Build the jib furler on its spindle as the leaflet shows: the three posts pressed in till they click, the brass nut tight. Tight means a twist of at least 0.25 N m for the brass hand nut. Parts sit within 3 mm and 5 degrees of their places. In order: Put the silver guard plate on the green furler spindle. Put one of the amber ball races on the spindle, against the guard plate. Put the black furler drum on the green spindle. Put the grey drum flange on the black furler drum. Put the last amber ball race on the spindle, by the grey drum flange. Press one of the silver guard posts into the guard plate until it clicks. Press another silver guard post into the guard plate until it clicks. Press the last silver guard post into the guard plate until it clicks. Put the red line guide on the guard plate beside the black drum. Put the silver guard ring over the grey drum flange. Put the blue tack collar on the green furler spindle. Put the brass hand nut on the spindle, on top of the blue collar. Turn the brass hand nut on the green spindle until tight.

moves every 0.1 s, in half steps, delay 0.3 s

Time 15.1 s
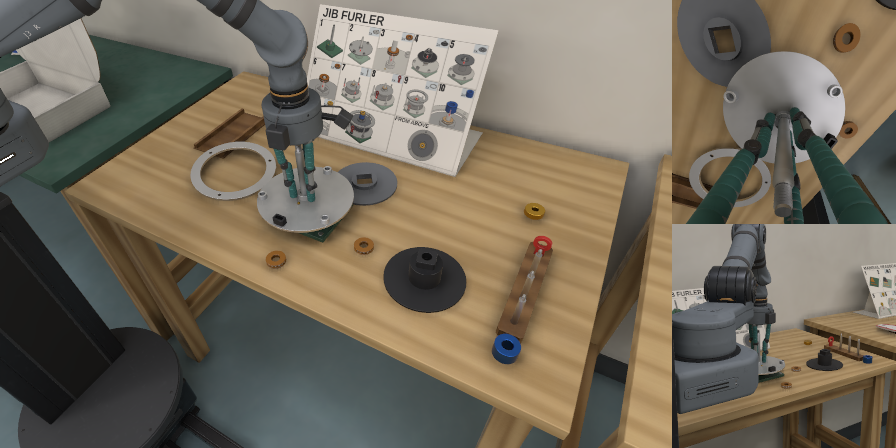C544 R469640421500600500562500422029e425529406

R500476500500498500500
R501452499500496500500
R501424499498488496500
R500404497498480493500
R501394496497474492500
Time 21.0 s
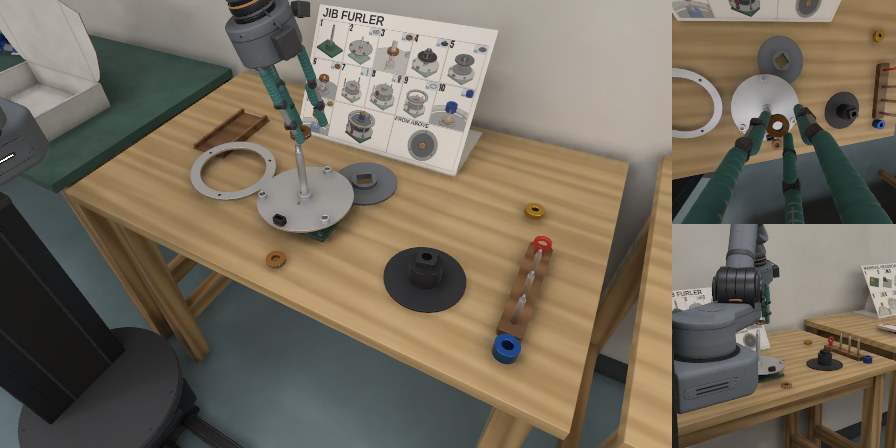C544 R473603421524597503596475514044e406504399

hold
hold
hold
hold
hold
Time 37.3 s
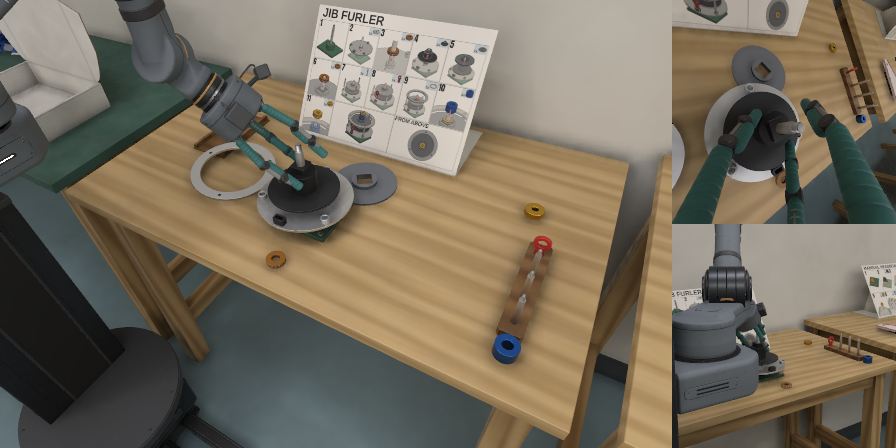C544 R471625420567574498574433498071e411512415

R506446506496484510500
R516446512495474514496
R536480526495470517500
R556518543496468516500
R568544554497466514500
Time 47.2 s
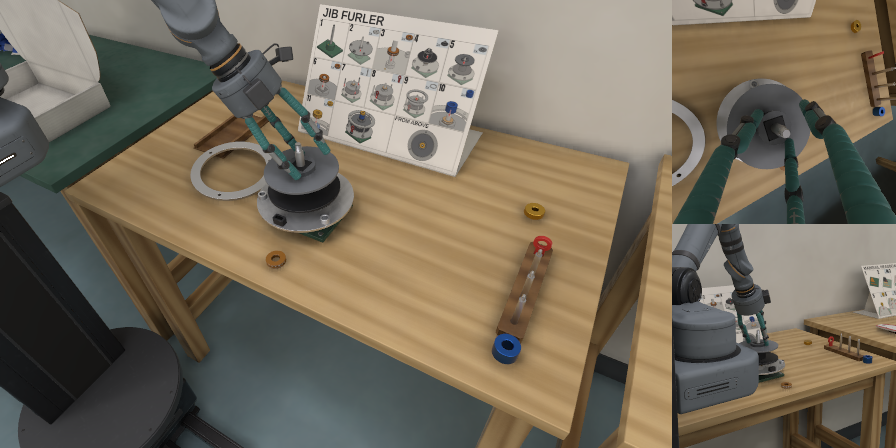C544 R471620421547588498588453496066e398510419

hold
R500500500
R501494501
R500476500500498500500
R496460496500494500479
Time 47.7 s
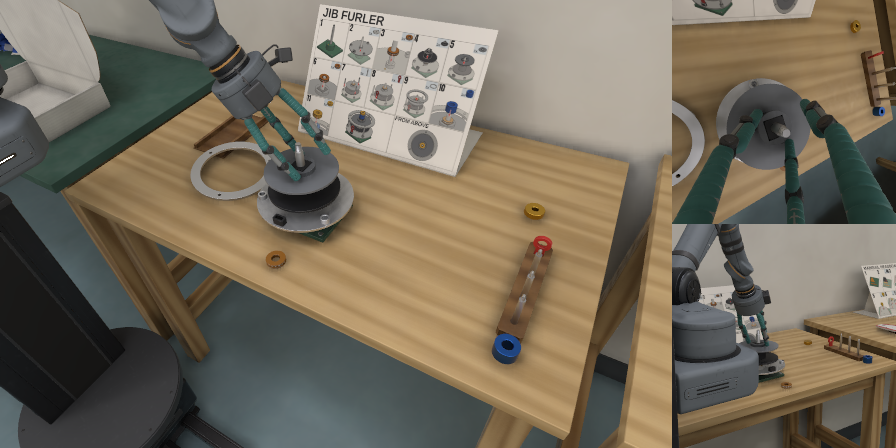C544 R471620421547588498588453496071e398511419

R475466474501486496500
R454482450503480491500
R436502433501478490500
R429518427503480491500
R428524425503484491500
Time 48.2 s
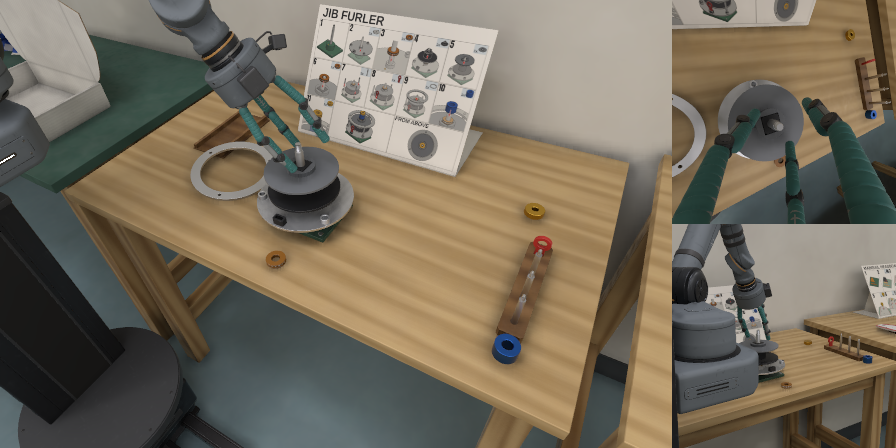C544 R469614419549587501587451501072e396504415

R429526424503488491500
R430530425503492491500e486520423
R440538429501496490500e477540428
R465558444500500489500
R498574462500502489500
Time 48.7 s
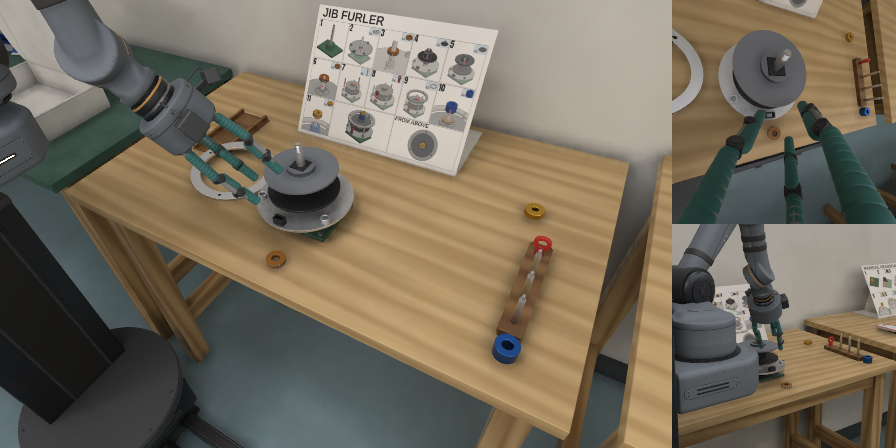C544 R451617399556582511581442514059e392501396

R519568480500502492500
R524548495498504496500
R514524503499504499500
hold
hold
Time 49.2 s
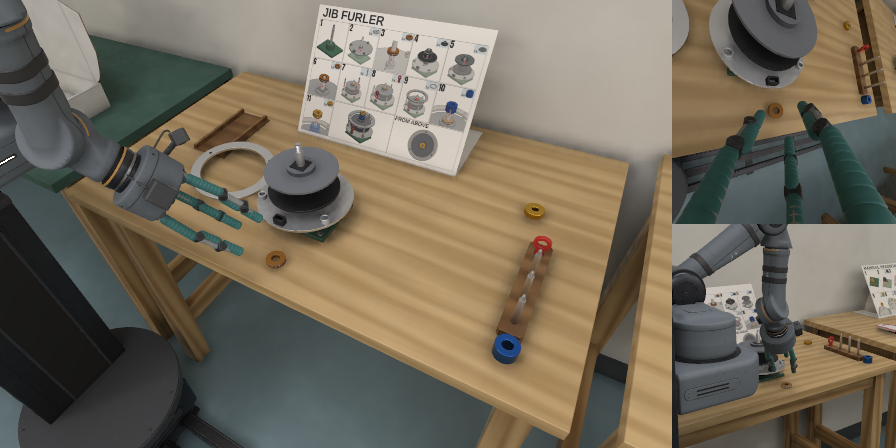C544 R445632386565575513573434514059e394518378

Re489500506
hold
hold
hold
hold
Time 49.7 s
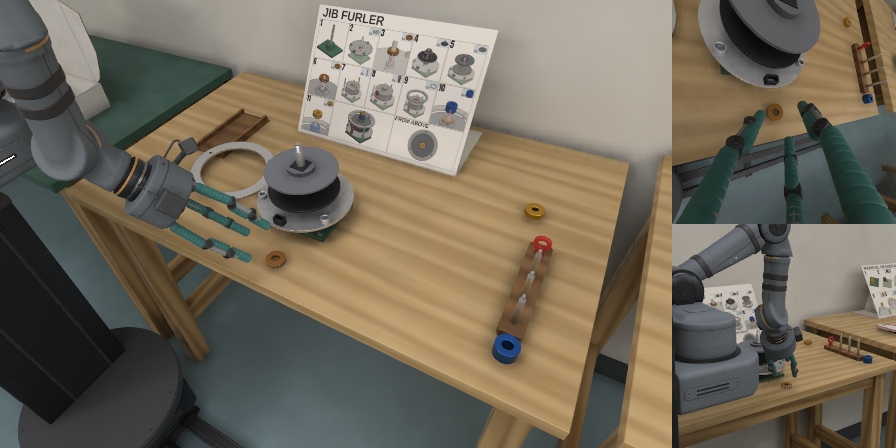C544 R447636386566574512573433513059e396522379

R510516504
R523532508501500499500
R533542512503500500500
R536546509
R528540508
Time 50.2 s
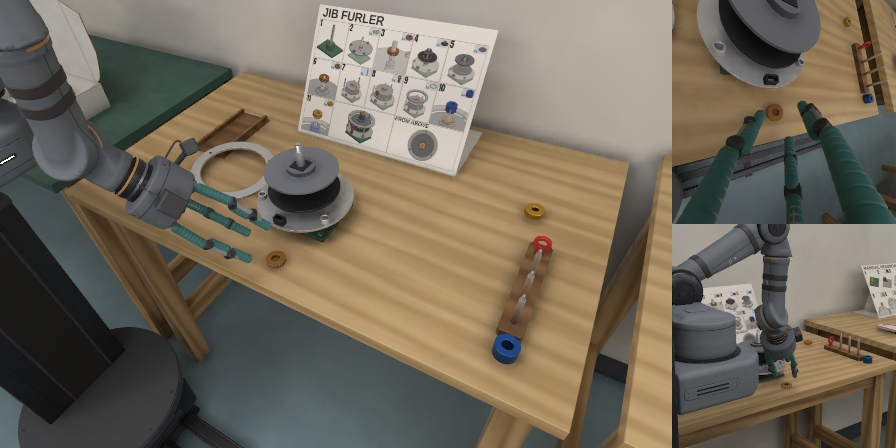C544 R447636386566574512573433513059e397523379

R518530504
R508516500
hold
hold
R499500501500500500483
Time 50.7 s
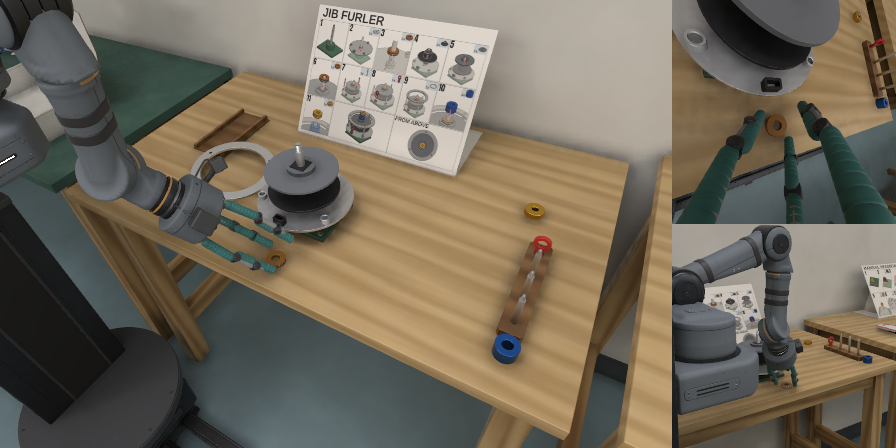C544 R456648389566574513573433512059e405534381

R500500500
hold
hold
hold
hold
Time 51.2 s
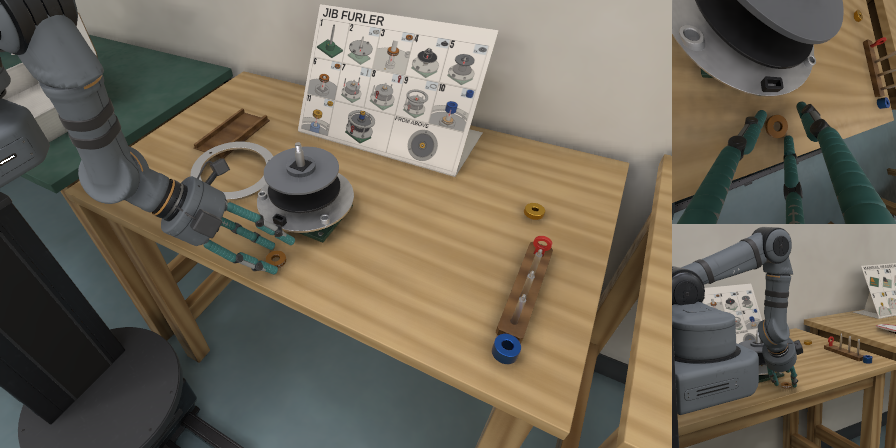C544 R456648389566574513573433512052e405535381

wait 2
R500476500e483478512
R500450500500502500500
R499424501500506500500
R500408503500508500500
R509402514500506500500
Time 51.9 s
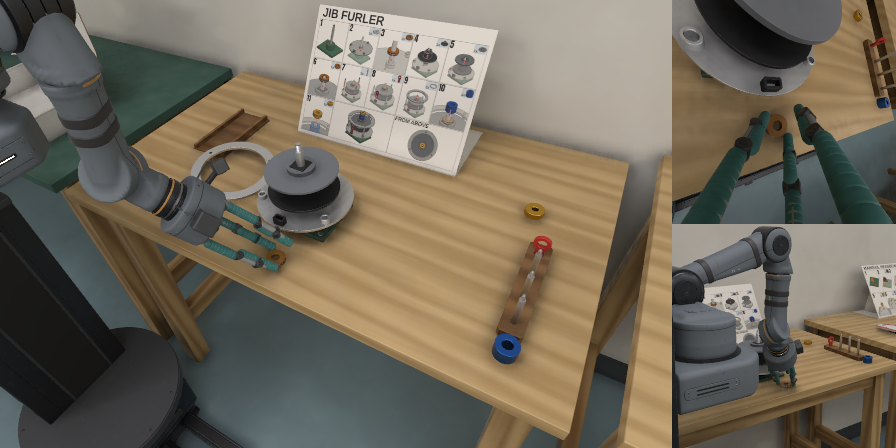C544 R456646389566574513573433512045e403533381

R513402529500504500500
R522412549
R528422566
R534432577
R536440581499498499500
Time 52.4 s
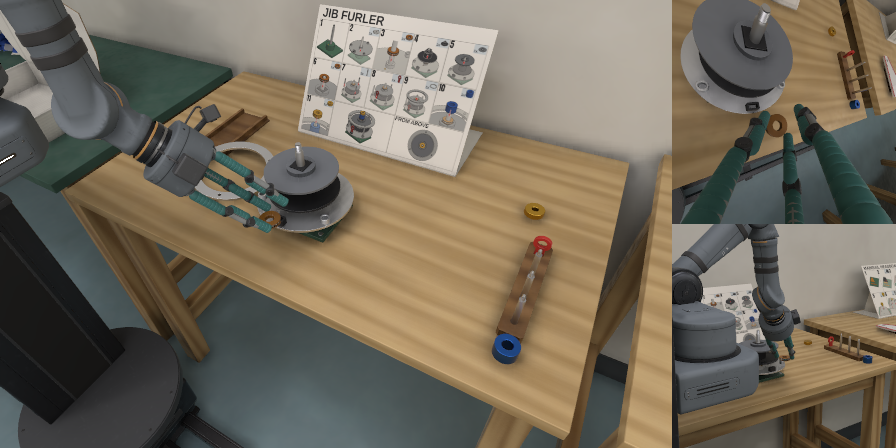C544 R457622392566574509574433509045e394510392

R534448583499496499500
R533456578500494500500
R525484555
R515512531501496499500
R506516514
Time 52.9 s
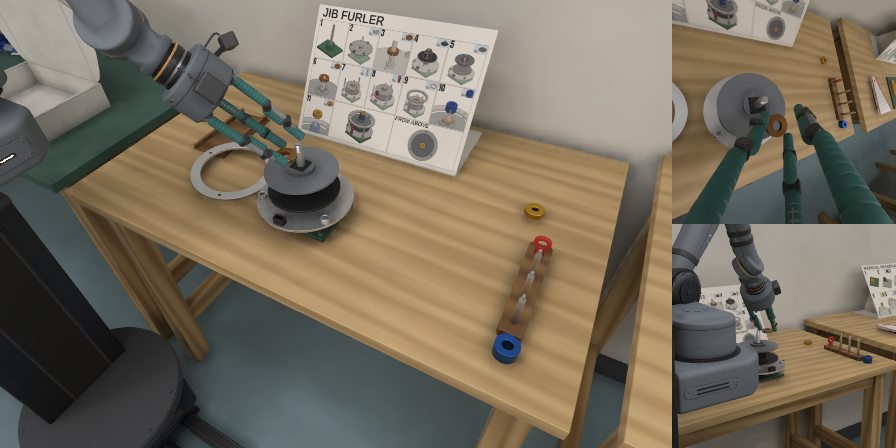C544 R466604413566575509574433510045e385500410

hold
hold
hold
hold
hold
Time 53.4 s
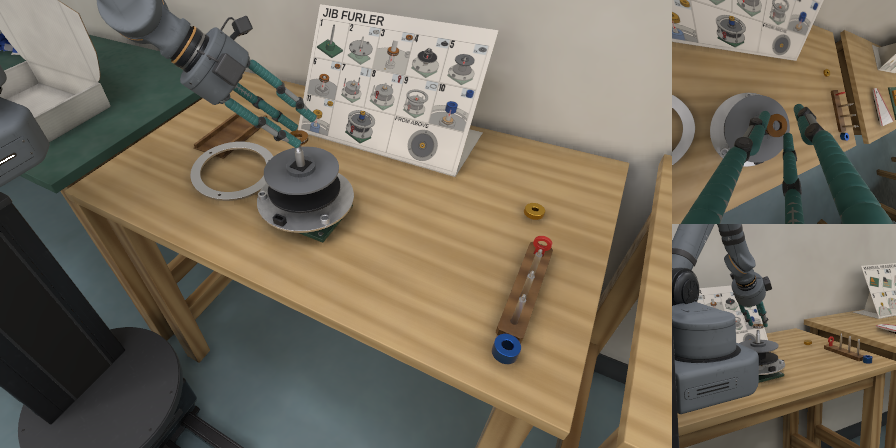C544 R469604421566575511574433512045e387501414

hold
R499506501
R497514503
R497522503
R500526500
R500528500e509520503
R500530500e511524503
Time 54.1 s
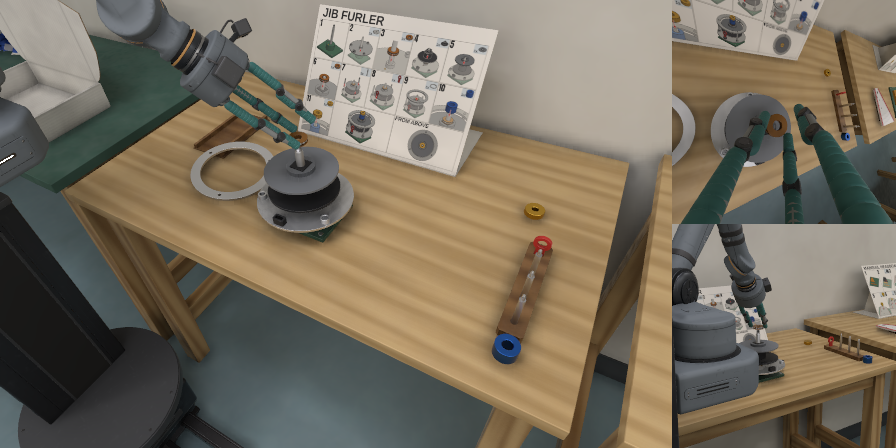C544 R469605421566574511573433512045e387502414

R499530501e509520503
R500528500
R500528500
R500524500
R499514499
